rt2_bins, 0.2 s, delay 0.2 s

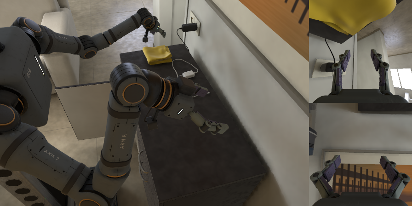R 598 -298 1265, 85 0 -53, 0 100 -1, 106. L 657 568 979, 44 51 -74, -76 65 0, 60. Camera 388 -619 1671, 13 67 -73, 98 -21 -1

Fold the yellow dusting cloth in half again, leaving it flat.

0 128 128 128 128 128 128 0 139 108 119 127 132 153 110
